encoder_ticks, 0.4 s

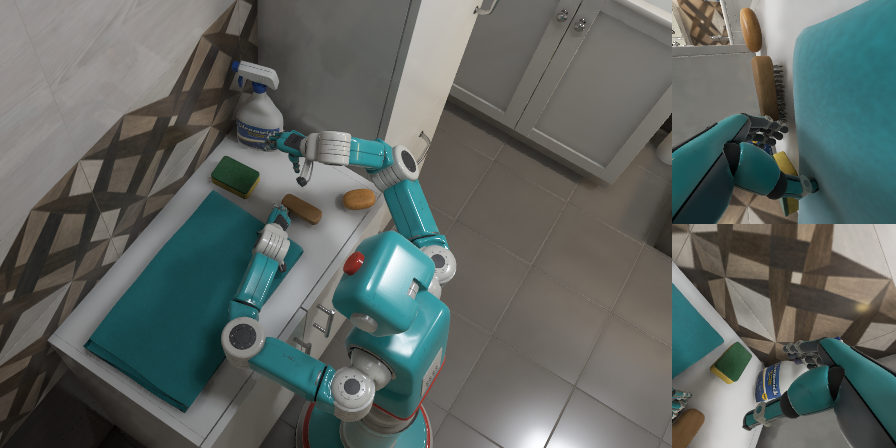R joints 107 42 -49 97 61 -102 41, 430 -160 213, 21 1 -98, 98 -1 21, 63, tips 10 -8 81, 14 69 82, 3 70 83, -8 70 80, -19 69 68. L joints 96 14 -88 90 68 -43 -29, 418 -105 23, 61 -10 -79, 17 99 0, 50, tips 10 -1 82, 14 -61 83, 3 -61 83, -8 -61 80, -19 -62 71. Torso joints 201. Camera 2 519 1513, 18 -42 -89, -84 -54 9
3267,2526,1487,3147,2742,892,2515,63,10,-8,81,14,69,82,3,70,83,-8,70,80,-19,69,68,3143,2202,1045,3073,2820,1563,1723,50,10,-1,82,14,-61,83,3,-61,83,-8,-61,80,-19,-62,71,201

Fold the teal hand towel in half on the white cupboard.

3267,2526,1486,3145,2742,893,2514,63,10,-8,81,14,69,82,3,70,83,-8,70,80,-19,69,68,3124,2202,1037,3069,2800,1576,1726,50,10,-1,83,14,-61,83,3,-60,83,-8,-62,80,-19,-63,71,201
